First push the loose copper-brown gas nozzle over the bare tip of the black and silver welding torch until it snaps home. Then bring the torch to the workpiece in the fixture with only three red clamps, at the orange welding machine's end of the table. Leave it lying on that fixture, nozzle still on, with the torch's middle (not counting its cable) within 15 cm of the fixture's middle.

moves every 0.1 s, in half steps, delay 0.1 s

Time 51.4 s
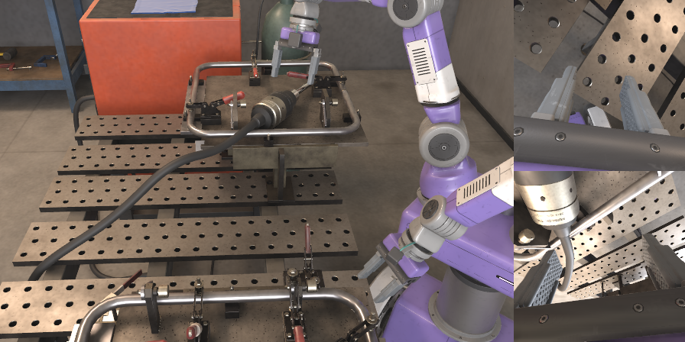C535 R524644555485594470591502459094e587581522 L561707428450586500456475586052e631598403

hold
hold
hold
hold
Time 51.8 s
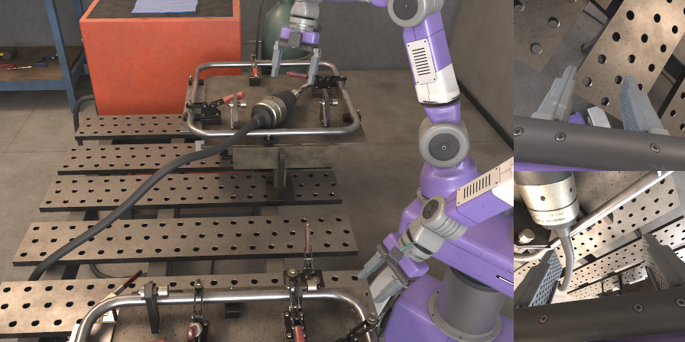C535 R524644555485594470591502459094e587581522 L561707428450586500456475586052e631598403

done
